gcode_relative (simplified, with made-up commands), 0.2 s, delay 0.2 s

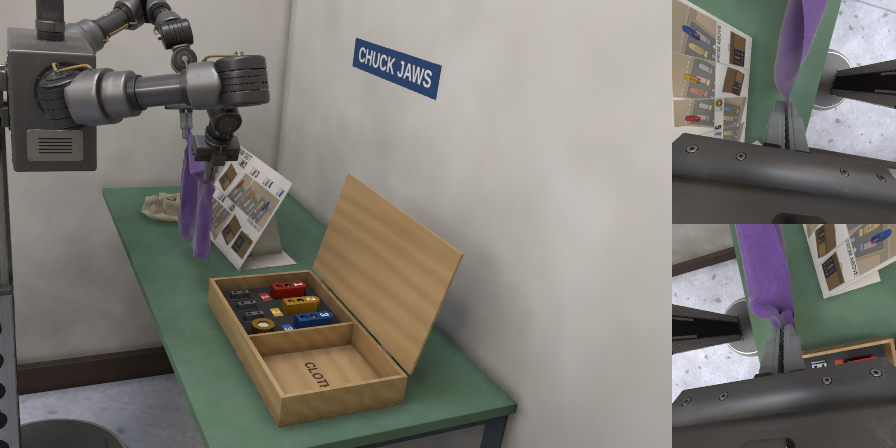R 416 -107 330, 0 47 -88, 100 1 0, 3. L 412 148 369, 1 -31 -95, -100 -1 -1, 2. Base. Camera -34 -1774 880, 42 84 -35, 91 -40 12

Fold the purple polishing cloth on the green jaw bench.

T1 G91 G1 X-1.4 Y7.1 Z-13.8 A4.7 B0.0 C-0.6 S0.0
T2 G91 G1 X-0.7 Y-9.4 Z14.3 A1.3 B0.3 C0.0 S0.4
